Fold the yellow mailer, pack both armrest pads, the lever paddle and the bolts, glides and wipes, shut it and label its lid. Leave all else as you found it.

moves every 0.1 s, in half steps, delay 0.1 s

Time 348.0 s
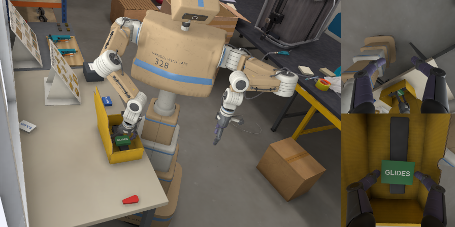C539 R497771516489596524592500539083t500448646i500549647e470666519 L601724496499600500482500402059t500538646i500463646e652643507

Rt500501500i500501500
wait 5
R502452506
R505406506
R502388509501498502500
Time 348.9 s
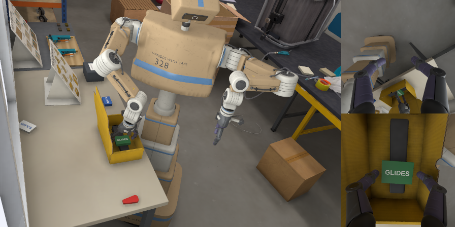C539 R497770516489596525592500539087t500448646i500552647e469664519 L601724496499600500482500402059t500538646i500463646e652643507

R497390510502494503500
R491390512504490505500e500418510
R484394512506490505500e508406517
R481394514508488507500e507410522
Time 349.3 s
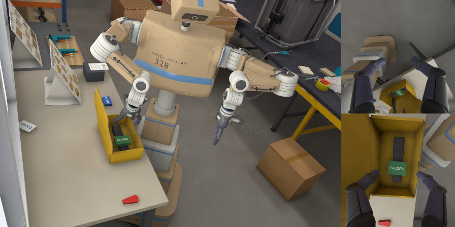C539 R497743517486596524590502543087t500448646i500552647e465646520 L601724496499600500482500402059t500538646i500463646e652643507

R481392514508488507500e510410530
R481394514506488505500e513410538
R479392516505486506500e519408546
R479394516506488508500e523414550
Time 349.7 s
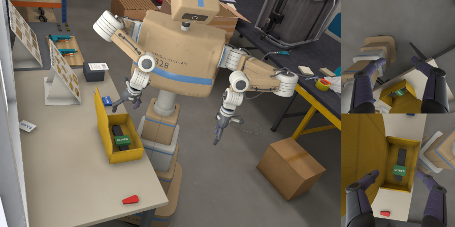C539 R493720520480595526586504551087t500448646i500552647e466626527 L601724496499600500482500402059t500538646i500463646e652643507

R477400512506488508500e526426551
R465414514508486507500e520434553
R451432514508484504500t500501500i500499500e510446550
R435454516508480501500t500505500i500492500
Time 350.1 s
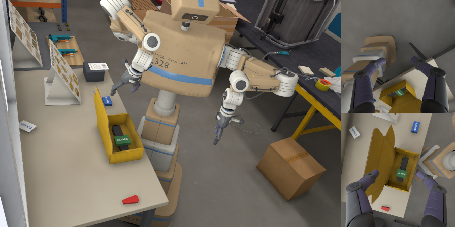C539 R488699522473592527580506560087t500448646i500552647e470608539 L602724496499600500482500402059t500538646i500463646e652643507

R419472518508476501500t500501500i500499500
R406488518508474501500t500507500i500491500
R399502516510474500500t500503500i500498500
R396510515509472498500e456498518
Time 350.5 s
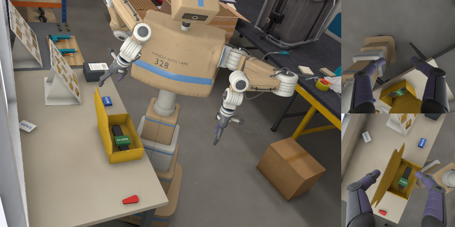C539 R471693526468591527569502573080t500451646i500548647e463602547 L601724496499600500482500402059t500538646i500463646e652643507

R396514515507472500500i500496500e456502518
R398524514508472501500t500505500i500488499e457512510
R404534509508474501500t500501500i500497500e453526498
R416546501505482504500t500499500i500504500e446544481
